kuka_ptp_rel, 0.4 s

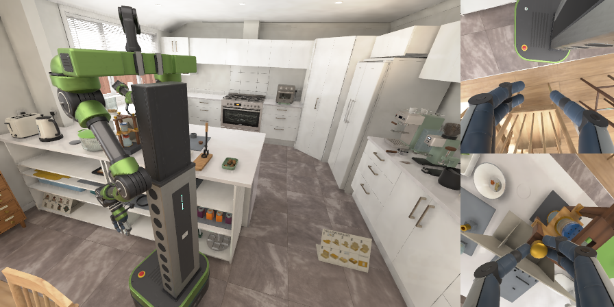R joints 10 69 35 -41 -112 -84, 743 -405 1228, 0 0 -100, 49 87 0, 20, tips 0 -18 144, 12 17 146, -12 20 146. L joints -4 -51 116 3 -105 4, 37 219 840, 0 0 -100, -100 0 0, 40, tips 0 29 145, 12 -28 146, -12 -28 146. Torso joints 767. Base. Camera -792 583 1675, 44 -78 -44, -86 -51 4

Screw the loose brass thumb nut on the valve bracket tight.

R: PTP_REL {A1 0.81, A2 -12.18, A3 24.92, A4 8.61, A5 16.41, A6 -41.07}
R: GRIP(27.9)
R: SET_thumb({thumb_x 0.0, thumb_y -4.2, thumb_z 0.4})
R: SET_index({index_x 0.0, index_y 3.2, index_z 0.1})
R: SET_middle({middle_x 0.0, middle_y 3.4, middle_z 0.2})
L: PTP_REL {A1 0.33, A2 -0.07, A3 -0.04, A4 -0.22, A5 0.13, A6 -0.32}
L: GRIP(39.9)
